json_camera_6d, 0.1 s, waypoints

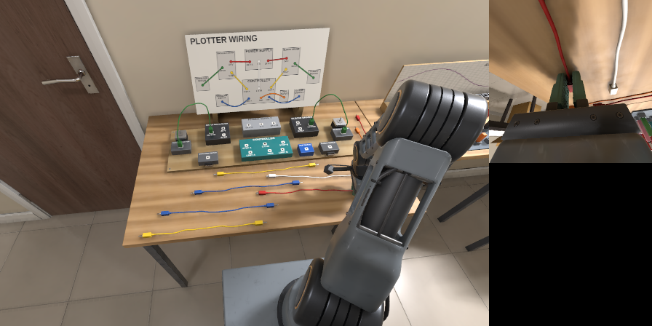R 381 90 793, 21 62 75, 12 -78 62, 11. Base. Head -7 52. Camera 692, 0 -62 -78
{"arm": {"position": [0.381, 0.090, 0.793], "rotation": [-0.972, 0.039, 0.233, 0.116, -0.780, 0.615], "gripper": 0.011}, "base": [0.000, 0.000, 0.000], "head": [-0.113, 0.899]}

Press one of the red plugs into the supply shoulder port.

{"arm": {"position": [0.366, 0.063, 0.772], "rotation": [-0.973, 0.038, 0.226, 0.113, -0.778, 0.618], "gripper": 0.000}, "base": [0.000, 0.000, 0.000], "head": [-0.110, 0.900]}
